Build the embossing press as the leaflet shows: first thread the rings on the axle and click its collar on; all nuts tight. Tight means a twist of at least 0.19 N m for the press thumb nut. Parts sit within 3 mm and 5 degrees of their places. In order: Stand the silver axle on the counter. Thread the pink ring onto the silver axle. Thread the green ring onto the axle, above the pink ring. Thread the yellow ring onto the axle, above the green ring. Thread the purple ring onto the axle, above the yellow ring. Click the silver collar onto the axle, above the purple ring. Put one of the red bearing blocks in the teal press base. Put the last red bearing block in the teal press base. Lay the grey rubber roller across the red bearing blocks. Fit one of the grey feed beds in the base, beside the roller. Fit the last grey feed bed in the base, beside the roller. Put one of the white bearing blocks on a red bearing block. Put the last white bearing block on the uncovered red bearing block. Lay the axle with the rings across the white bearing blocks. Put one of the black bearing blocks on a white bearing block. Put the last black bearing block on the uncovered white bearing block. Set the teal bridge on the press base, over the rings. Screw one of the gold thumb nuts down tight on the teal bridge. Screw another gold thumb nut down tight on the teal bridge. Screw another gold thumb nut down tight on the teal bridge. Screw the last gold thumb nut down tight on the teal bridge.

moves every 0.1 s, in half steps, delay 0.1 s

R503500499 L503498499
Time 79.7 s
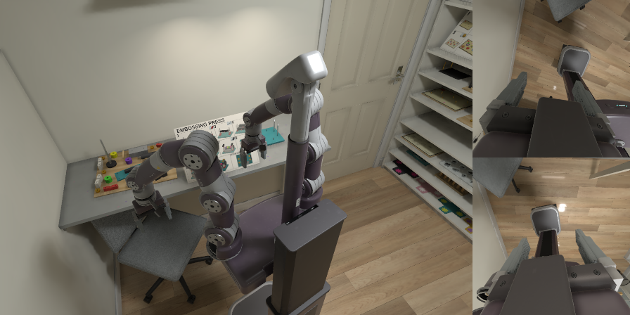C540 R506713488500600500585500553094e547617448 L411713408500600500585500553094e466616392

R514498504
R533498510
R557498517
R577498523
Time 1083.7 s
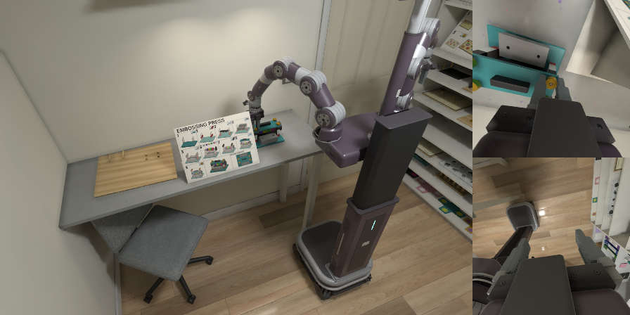C540 R734693613501600500594499534094e695603566 L513746599500600500407500462023e546637565

L503498497500538500500
L503498497500542500500
L501498496500542500500
L501498496500534500500
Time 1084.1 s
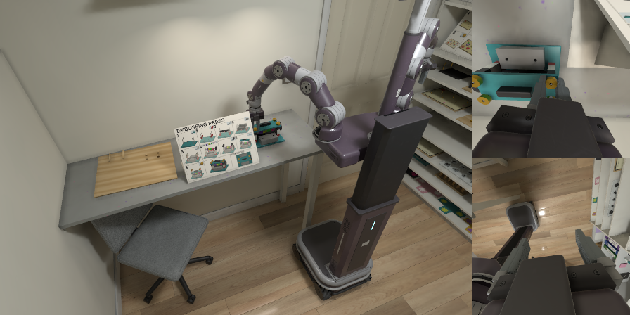C540 R734693613501600500594499534094e695603566 L513746599500600500400500491023e546637565

L501498498500488500500
hold
hold
hold
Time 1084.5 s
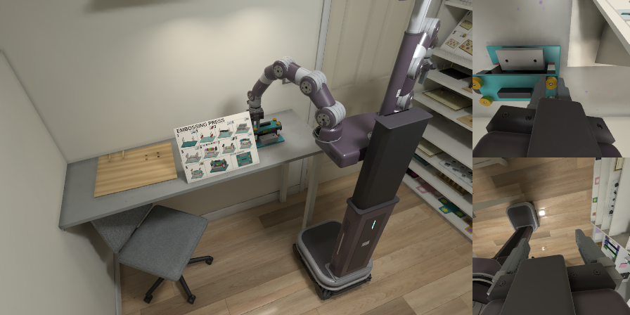C540 R734693613501600500594499534094e695603566 L513746599500600500401500486023e546637565

hold
L501498498500498500490
hold
hold
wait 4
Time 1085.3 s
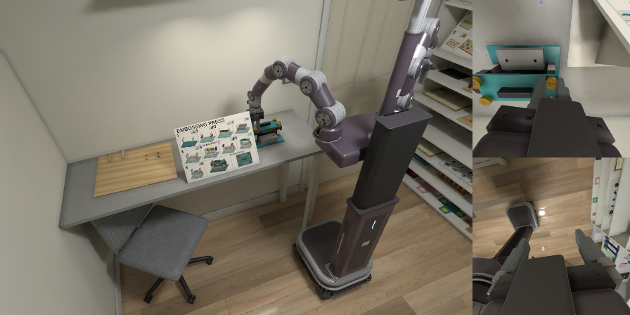C540 R734693613501600500594499534094e695603566 L513746599500600500401500486022e546637565

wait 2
L501498498500504500500
L501498498500508500500
L501498498500510500500
L501498498500510500500
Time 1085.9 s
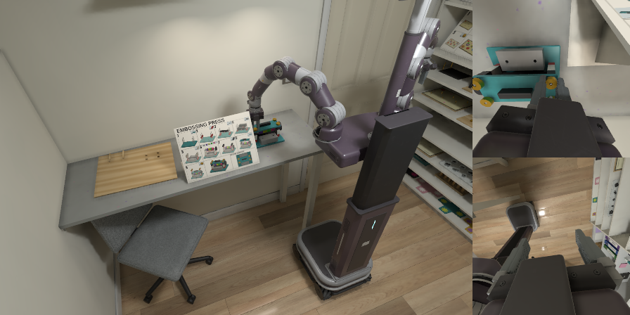C540 R734693613501600500594499534094e695603566 L513746599500600500401500490022e546638565

L501498498500510500500
L501498498500510500500
L501498498500508500500
L501498498500506500500
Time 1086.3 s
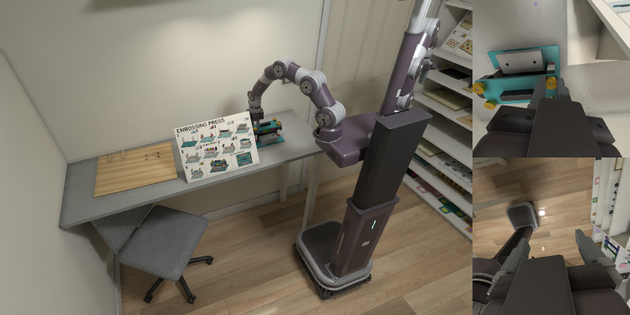C540 R734693613501600500594499534094e695603566 L513746599500600500400500496022e546638566

hold
L501498498500504500500
L501498498500504500500
L501498498500504500500
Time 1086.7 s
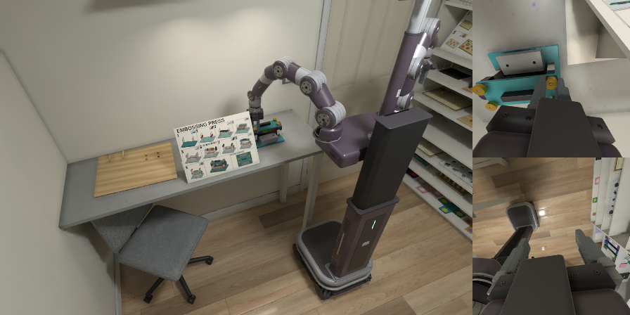C540 R734693613501600500594499534094e695603566 L513746599500600500400500498022e546638566

L501498498500506500500
hold
L501498498500504500500
L501498498500504500500
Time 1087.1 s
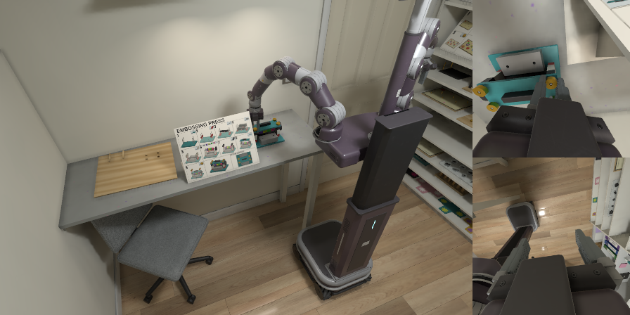C540 R734693613501600500594499534094e695603566 L513746599500600500400500500022e546638566

L501498498502506501500
hold
L501498498500504500500
L501498498500506500500
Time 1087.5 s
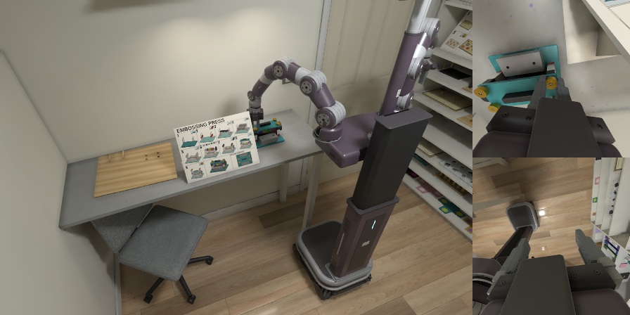C540 R734693613501600500594499534094e695603566 L513746599500600500400500503022e546637565

hold
L501498498500504500500
L501498498500504500500
L501498498500506500500
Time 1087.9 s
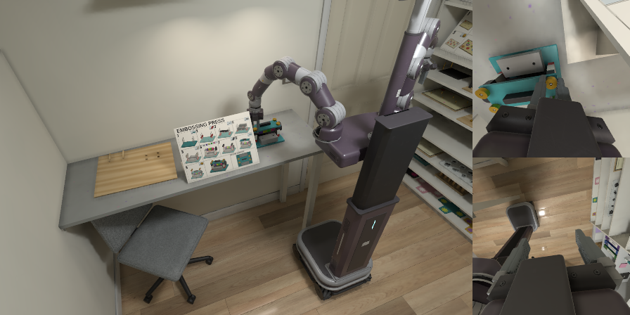C540 R734693613501600500594499534094e695603566 L513746599500600500400500505022e546637565

L501498498500508500500
L501498498500510500500
L501498498500508500500
L501498498500506500500
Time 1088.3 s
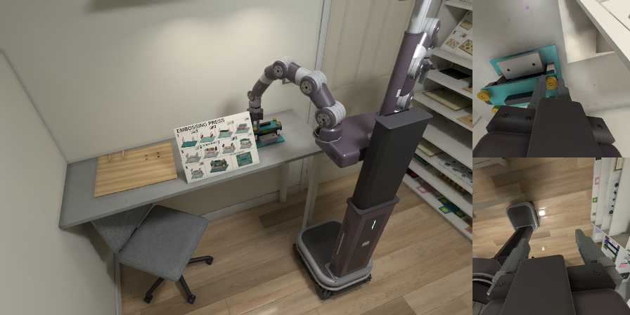C540 R734693613501600500594499534094e695603566 L513746599500600500400500510022e546638566

hold
L501498498500506500500
hold
L501498498500506500500
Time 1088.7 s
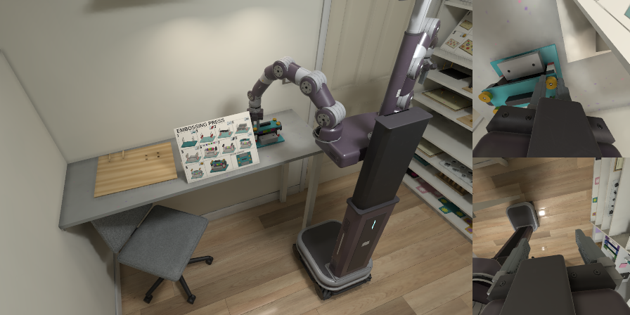C540 R734693613501600500594499534094e695603566 L513746599500600500401500512022e546638566

hold
L501498498500504500500
L501498498500506500500
hold
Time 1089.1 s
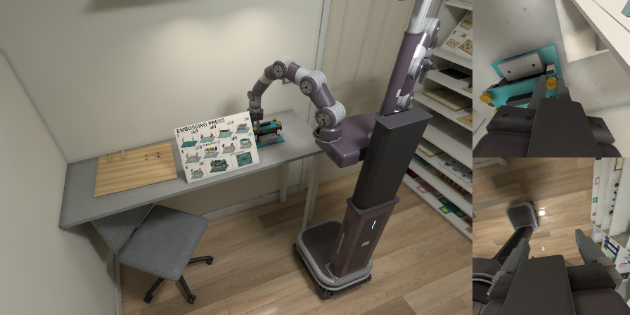C540 R734693613501600500594499534094e695603566 L513746599500600500401500514022e546638566

L501498498500506500500
hold
L501498496502504501500
L501498496502506501500
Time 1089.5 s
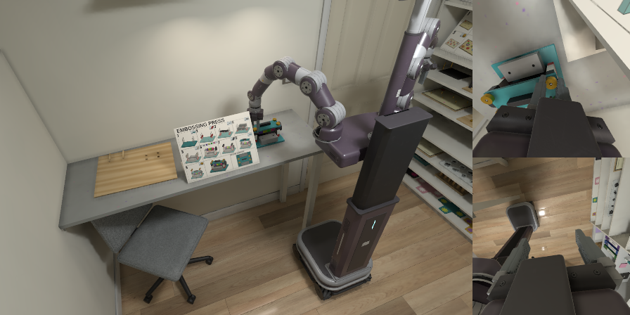C540 R734693613501600500594499534094e695603566 L513746599500600500401500516022e546637565

L501498496500506500500
L501498496500506500500
L501498498500500500500
hold
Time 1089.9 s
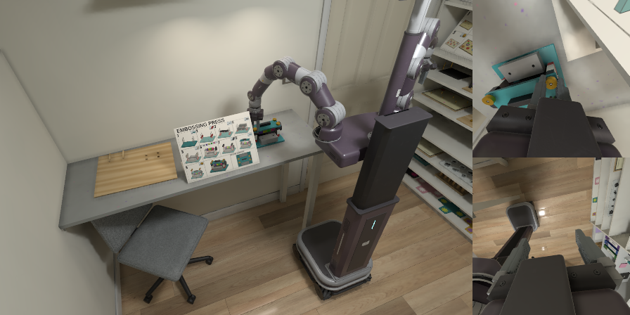C540 R734693613501600500594499534094e695603566 L513746599500600500402500518022e546637565

hold
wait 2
L501498498500500500515
hold
hold
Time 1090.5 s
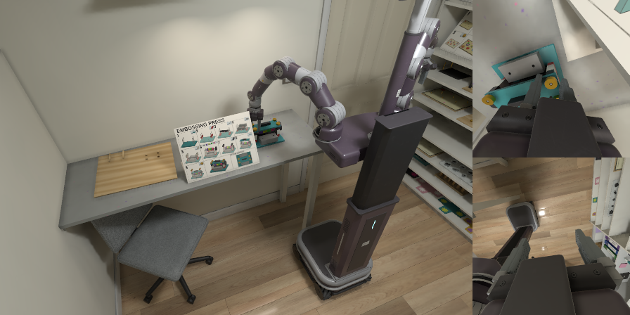C540 R734693613501600500594499534094e695603566 L513746599500600500402500518037e546637565

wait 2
L501494496500510500500
L501490496500522500500
L501486496500530500500
L503482499500534500500
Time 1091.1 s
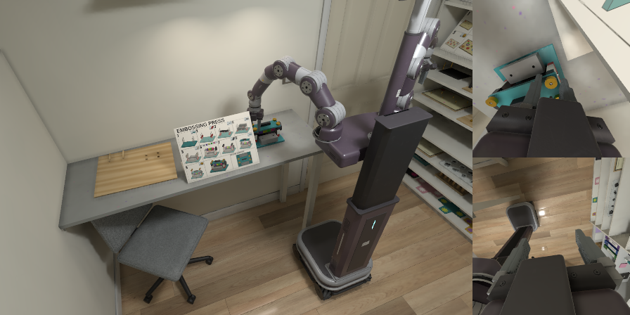C540 R734693613501600500594499534094e695603566 L513745599500600500404500529037e546636565

L508480501500536500500
L516480503500534500505
L518482504500528500500
L518486502500524500500
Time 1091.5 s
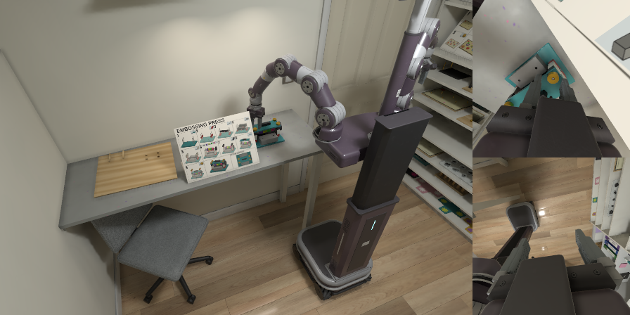C540 R734693613501600500594499534094e695603566 L515741600500600500415500553042e549633565

L524484504500526500500
L530482504500530500504
L532480504500534500500
L535480503500534500503
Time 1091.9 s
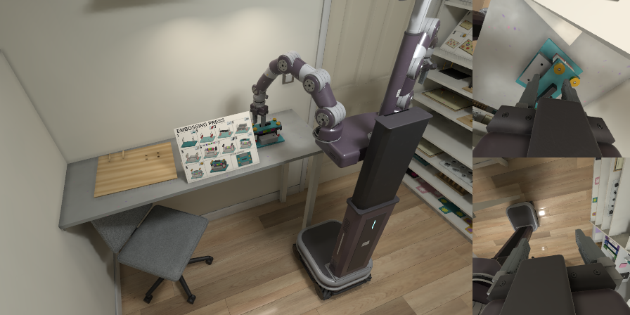C540 R734693613501600500594499534094e695603566 L520738601500600500428500570046e553629565

L534482500500534500500
L531484495500536500507
L526486492500534500500
L520490492499534502507
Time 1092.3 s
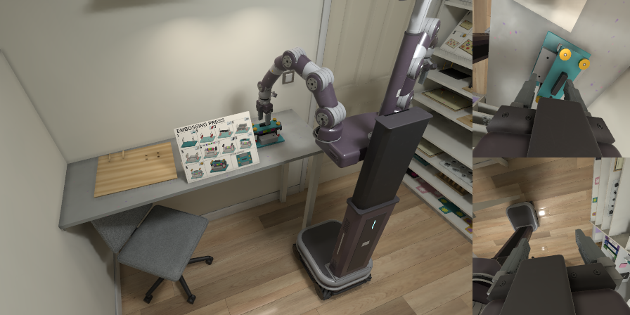C540 R734693614501600500594499534094e695603566 L528734601499600501450499587056e558625563

L516494490499534504500
L516494489498534506506
L517496487500532506500
L516496484501532504507
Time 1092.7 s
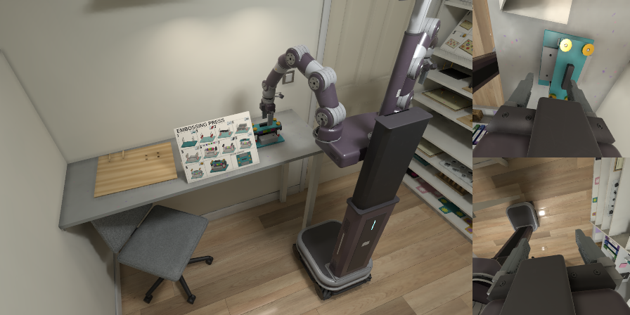C540 R734693613501600500594499534094e695603566 L531733599495600500474498597069e561622562

L516496484499534504500
L516496482498534506507
L514498482500534506500
L514498483500534506506
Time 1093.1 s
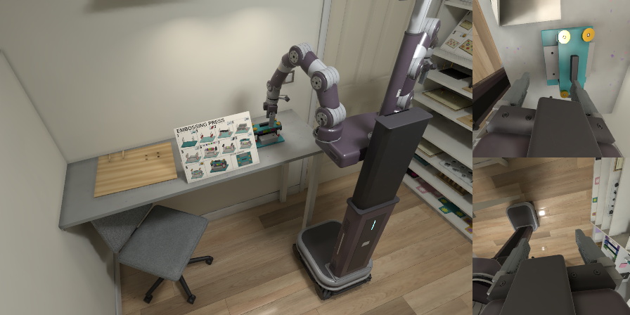C540 R734693613501600500594499534094e695603566 L535732596491600502500498600083e564619560

L514498483498534506500
L514498483498534506505
L512500483501534504500
L511502480501532504500
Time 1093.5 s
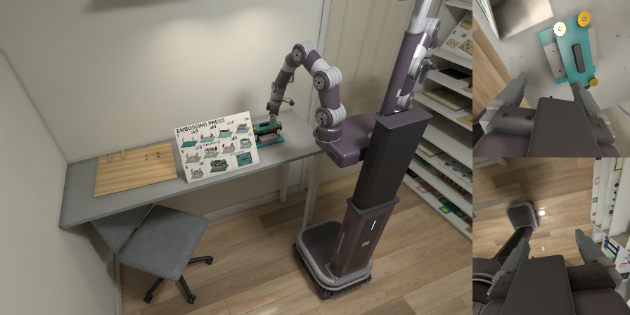C540 R734693613501600500594500534094e695603566 L538732593487599504527499596094e567617558

L511502480503532505500
L510504482504534506500
L508504482506534506500
L508506482506532506500
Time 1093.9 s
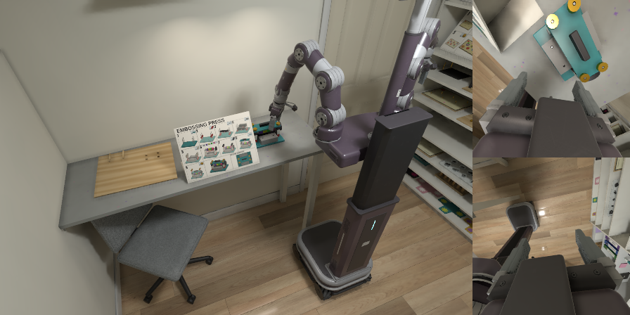C540 R734693613500600500594500534094e695603566 L540733589485598510551499586094e568616554

L508506482506532506500
L506506481506534506500
L506506481506534506500
L507506479504532506500
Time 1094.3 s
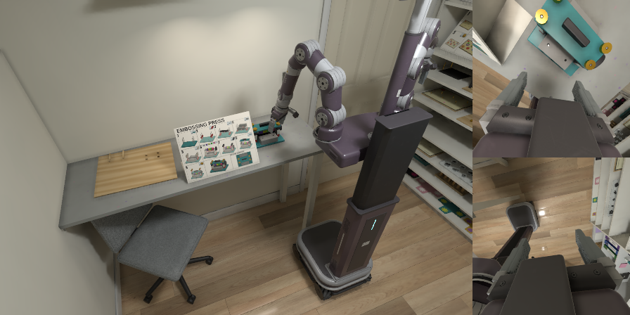C540 R734693613500600500594500534094e695603566 L542735585484597519572498570094e567615552

L507506479504532506500
L508508482506534506500
L511508480506534506500
L509506480504532506500
